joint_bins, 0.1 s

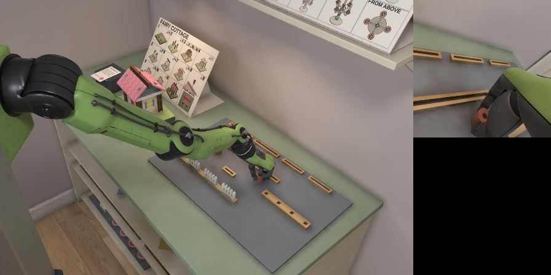R joints 22 39 33 -49 75, 410 -645 850, 0 0 -100, 3 -100 0, 7, tips 15 29 124, 16 59 126, 6 44 66, -10 41 59. Torso joints 871. Base. Camera -592 -517 1859, 77 5 -64, 7 -100 1

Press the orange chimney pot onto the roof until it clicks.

127 128 129 127 128 0 128 128 128 128 128 128 128 128 128 128 128 128 128 128 128 128
